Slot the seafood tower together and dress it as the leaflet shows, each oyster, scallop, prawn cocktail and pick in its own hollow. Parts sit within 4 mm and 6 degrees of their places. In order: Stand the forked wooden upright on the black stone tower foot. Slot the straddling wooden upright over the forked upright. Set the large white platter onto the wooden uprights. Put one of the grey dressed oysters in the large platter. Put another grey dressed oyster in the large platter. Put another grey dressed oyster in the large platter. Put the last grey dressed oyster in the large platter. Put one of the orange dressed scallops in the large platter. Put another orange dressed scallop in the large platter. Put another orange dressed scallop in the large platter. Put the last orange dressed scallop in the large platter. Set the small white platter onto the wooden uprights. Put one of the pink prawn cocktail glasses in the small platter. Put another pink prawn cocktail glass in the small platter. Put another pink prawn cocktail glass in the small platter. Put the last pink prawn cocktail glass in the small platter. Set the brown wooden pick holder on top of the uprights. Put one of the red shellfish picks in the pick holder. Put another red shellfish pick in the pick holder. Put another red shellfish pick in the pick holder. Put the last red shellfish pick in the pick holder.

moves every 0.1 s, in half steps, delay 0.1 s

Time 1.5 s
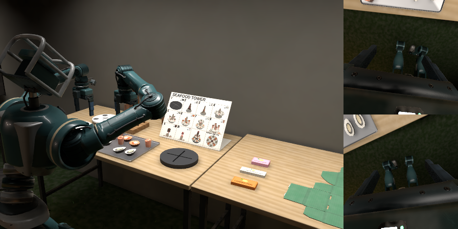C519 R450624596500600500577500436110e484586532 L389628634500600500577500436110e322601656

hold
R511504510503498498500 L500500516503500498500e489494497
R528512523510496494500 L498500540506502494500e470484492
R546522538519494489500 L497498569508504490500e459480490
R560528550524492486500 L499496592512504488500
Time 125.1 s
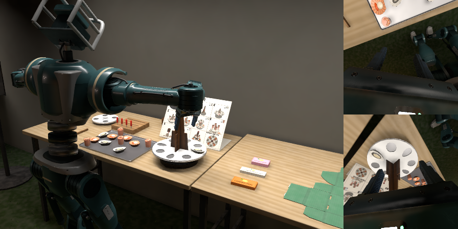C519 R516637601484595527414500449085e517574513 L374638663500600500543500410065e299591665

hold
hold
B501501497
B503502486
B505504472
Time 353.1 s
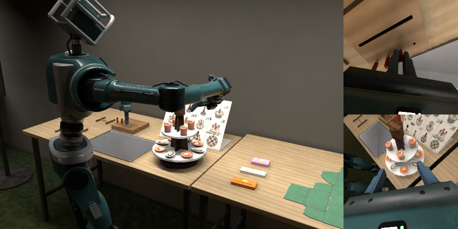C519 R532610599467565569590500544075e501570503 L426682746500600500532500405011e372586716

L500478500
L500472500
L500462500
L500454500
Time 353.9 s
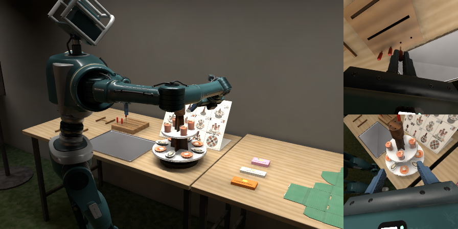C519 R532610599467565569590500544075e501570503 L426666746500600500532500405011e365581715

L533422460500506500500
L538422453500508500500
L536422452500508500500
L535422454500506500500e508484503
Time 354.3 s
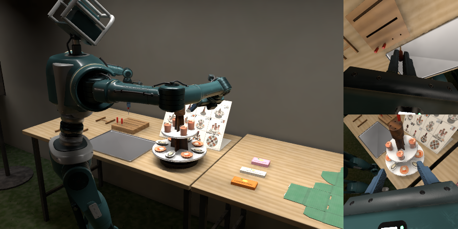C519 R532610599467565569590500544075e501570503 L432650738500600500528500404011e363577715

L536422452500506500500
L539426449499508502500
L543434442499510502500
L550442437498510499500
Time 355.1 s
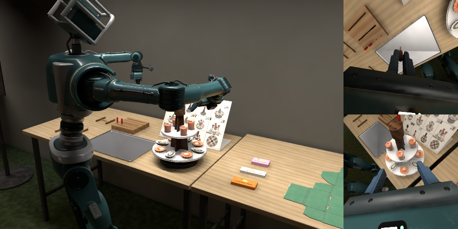C519 R532610599467565569590500544075e501570503 L451622713500600501516501401011e377574717

L561460431500510500500
L561460431500510500500
L563462432497508500500e581482486
Re500502500 L563464432497508500500
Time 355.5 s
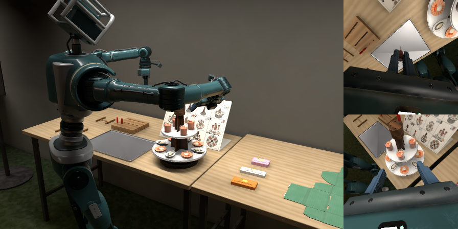C519 R532610599467565569590500544075e501570503 L465613698500600501508501400011e393572716

L563468429500510500500e581482476
L563470429500510500500
L561464431501510498500
L557466433500510500500
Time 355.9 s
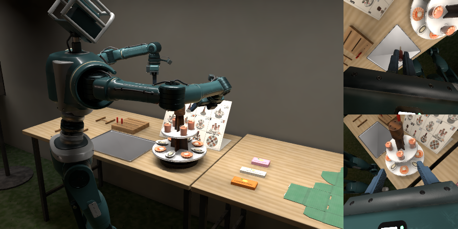C519 R532609599467565569590500544075e501569503 L478606683500600500501500400011e411568711

L556472439500508500500
L553484442498506499500e559482458
L549494441500504497500
L546496442501504498500
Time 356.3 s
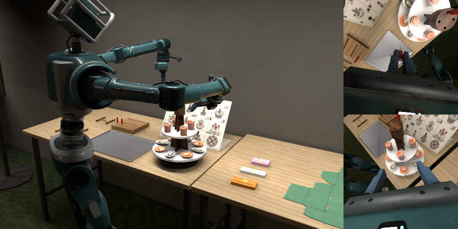C519 R532610599467565569590500544075e501570503 L490600669499600500495500400011e426564703

L548500443500506500500
L551506443
L552504441500504500500
L549502444501504498500
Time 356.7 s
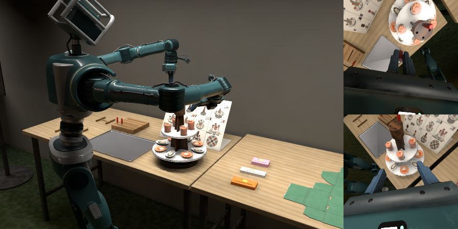C519 R532610599467565569590500544075e501571503 L501600656500600500492500400011e438563692

L536506459
L522512476498502499500
L511512491
L508510496
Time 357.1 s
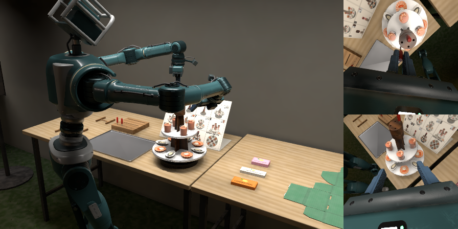C519 R532610599467565569590500544075e501571503 L509602647500600500490500401011e445563683

L502504497501500498500
hold
hold
hold
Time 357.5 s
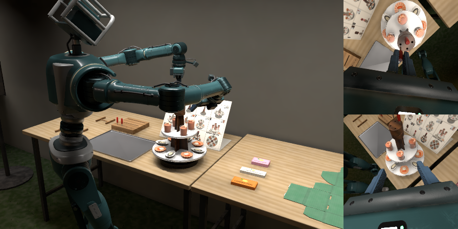C519 R532610599467565569590500544075e501571503 L510603646500600500490501401011e446564682

L502504501
L500508500
L500512500
L502512501
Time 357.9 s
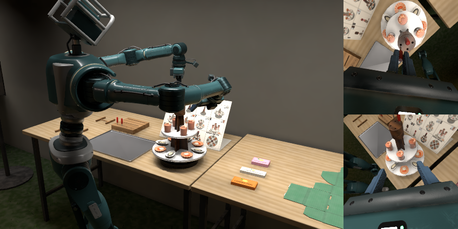C519 R532610599467565569590500544075e501571503 L510604646500600500490500401011e446564682

L502512501e500498500
Re500494500 L500514500
L500514500
L500514500
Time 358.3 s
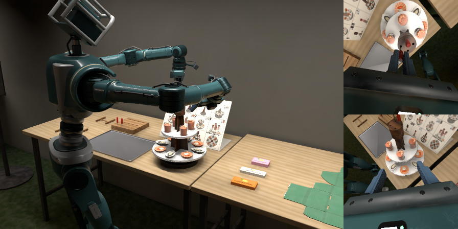C519 R532610599467565569590500544075e501571503 L510606646500600500490501401011e445565683

L500518500
L500516500
L499514502
L499512502
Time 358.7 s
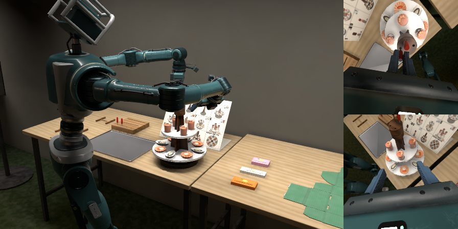C519 R532610599467565569590500543075e501570503 L510610646500600500490500401011e445566683

L500510500
L501506498
hold
hold
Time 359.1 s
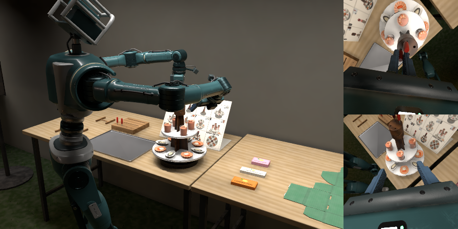C519 R532610599467565569590500544075e501570503 L510612646500600500490500401011e445567683

L500500500
hold
L500500500500500500512
hold
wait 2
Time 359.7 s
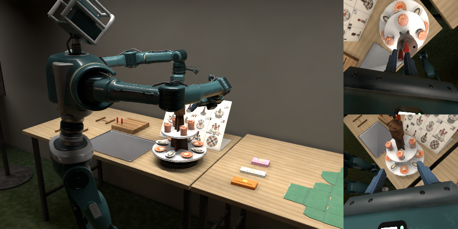C519 R532610599467565569590500544075e501570503 L510612646500600500490501401022e445567683

hold
hold
L500488500
L498476499
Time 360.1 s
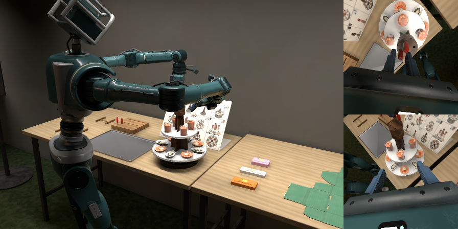C519 R532610599467565569590500544075e501570503 L510612646500600500490500401023e445567683

L498462499
L497456505500500500504
L480460525500496500500
L461470548500490500500
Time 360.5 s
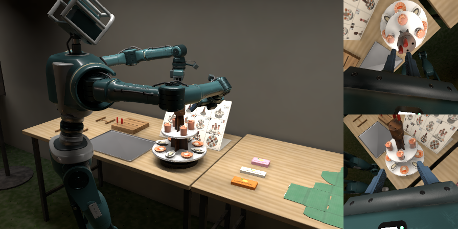C519 R532610599467565569590500544075e501570503 L510605646500600500489500401023e445564683

L443486567500486500500
L433500573499484502503
L434506576499484502500
L437506575500484500500
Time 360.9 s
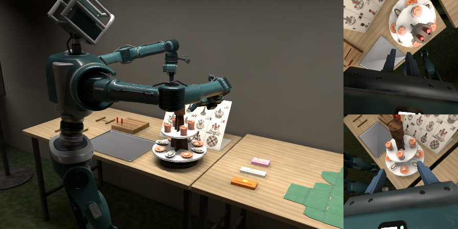C519 R532610599467565569590500544075e501570503 L499601659501600500499500400026e435564695

L437516575502486501500e426508553
Re500498500 L435526574500488503500
L439530572499490502500
L441532569500492500500
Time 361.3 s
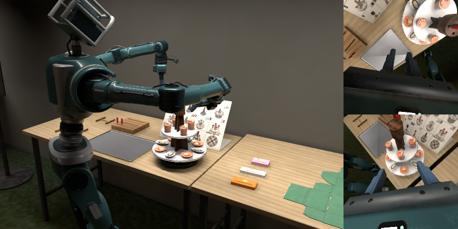C519 R532610599467565569590500544075e501571503 L485605676500600501510501400026e419566707

L437540568499494502500
L436540565499494502500
L435542567500492500500
L438542566500492500500
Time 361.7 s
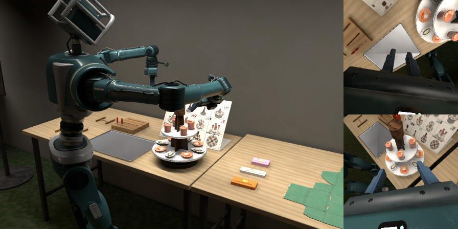C519 R532610599467565569590500544075e501570503 L471612691500600500515500401026e401571715

L439542569500492500500
L440540568500494500500
L439538565500494500500
L438536564502492501500
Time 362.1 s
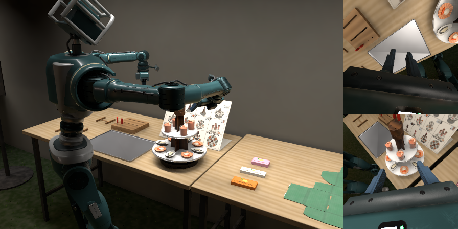C519 R532610599467565569590500544075e501570503 L458622706500600500520500402026e384574717

L436538565502492501500
L438540566499492502500
L439540565499492502500
L438538564500494500500
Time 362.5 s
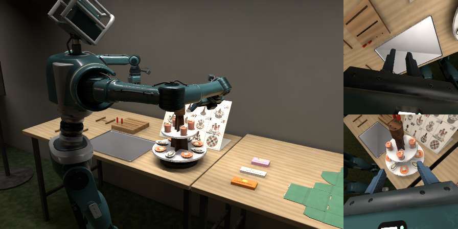C519 R532610599467565569590500544075e501570503 L444630720500600500526500403026e370575717

L438540564500494500500
L442544562500492500500
L447554561
L451562559
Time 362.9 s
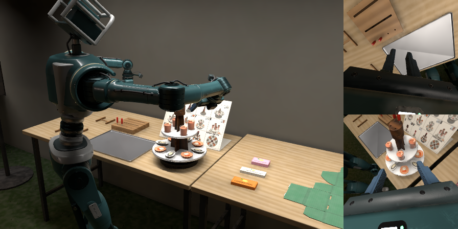C519 R532610599467565569590500544075e501570503 L431639734500600499531499405026e360575715

L455568556
L459572552
L463572542
L467572533
